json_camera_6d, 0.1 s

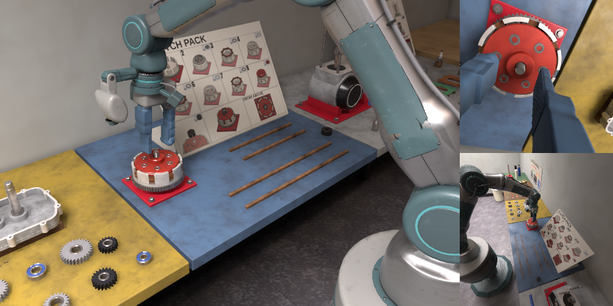R -183 -15 923, -9 89 46, -71 26 -65, 43. Base. Camera 584, 1 -85 -52
{"arm": {"position": [-0.183, -0.015, 0.923], "rotation": [0.699, 0.384, -0.604, -0.709, 0.264, -0.654], "gripper": 0.043}, "base": [0.000, 0.000, 0.000]}

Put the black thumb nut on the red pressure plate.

{"arm": {"position": [-0.183, -0.017, 0.922], "rotation": [0.699, 0.382, -0.604, -0.709, 0.264, -0.654], "gripper": 0.043}, "base": [0.000, 0.000, 0.000]}
